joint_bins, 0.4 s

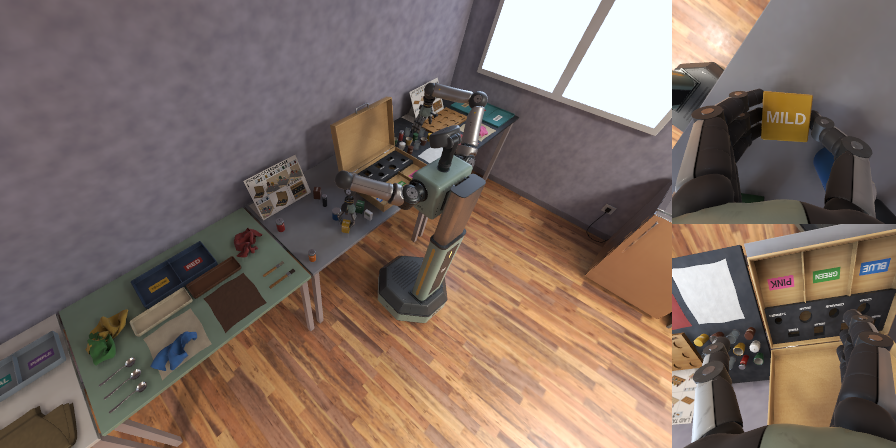R joints -20 146 27 92 -81 51 31, 499 -372 433, 0 0 -100, 0 100 0, 126, tips 0 -75 145, 23 74 147, 0 74 147, -23 74 147. L joints 114 45 -144 115 -73 5 9, 386 389 68, -23 30 -93, 79 61 0, 45, tips 0 34 145, 23 -29 146, 0 -29 146, -23 -29 146. Torso joints 735. Base. Camera -627 1256 1618, 52 -40 -76, -62 -79 -1

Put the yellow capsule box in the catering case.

128 128 128 128 128 128 128 255 128 128 128 128 128 128 128 128 128 128 128 128 142 132 131 136 117 137 128 60 128 128 128 128 128 128 128 128 128 128 128 128 128 128 128 128
